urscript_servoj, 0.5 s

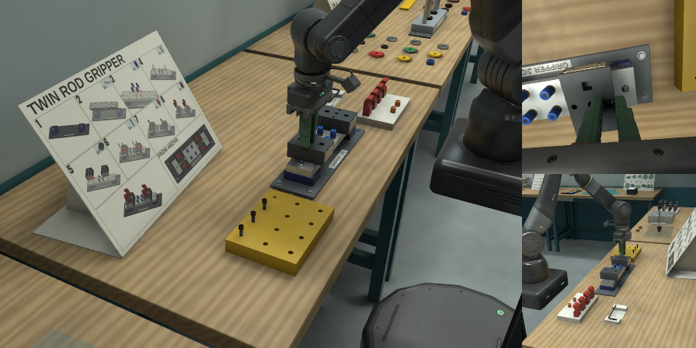R joints -46 35 98 0 47 -130, 410 273 96, 0 0 -100, 7 100 0, 15. Torso joints 501. Base. Camera 53 1173 616, 39 -75 -53, -88 -47 1
servoj([-0.8061, 0.6144, 1.7020, 0.0066, 0.8215, -2.2715])
rq_move(221)
set_torso([0.501])
set_base([0.000, 0.000, 0.0000])

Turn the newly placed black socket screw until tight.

servoj([-0.8073, 0.6162, 1.7001, 0.0034, 0.8279, -2.9006])
